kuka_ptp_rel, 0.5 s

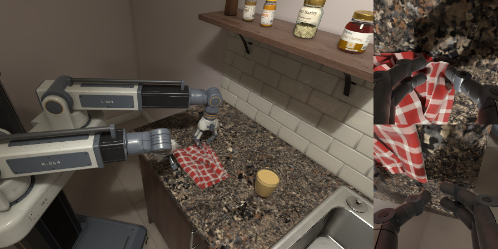R joints -22 89 46 36 -81 156, 459 149 84, -9 58 -81, -75 -58 -33, 10, tips 0 -15 146, 12 13 147, -12 13 146. L joints 15 88 164 2 -93 -164, 593 310 23, -9 -5 -99, 85 51 -10, 24, tips 0 21 145, 12 -20 146, -12 -20 146. Torso joints 692. Camera 646 -485 744, -14 78 -61, 98 19 2

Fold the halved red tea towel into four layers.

R: GRIP(10.8)
L: PTP_REL {A1 0.07, A2 3.00, A3 -0.6, A4 0.00, A5 -2.99, A6 0.01}
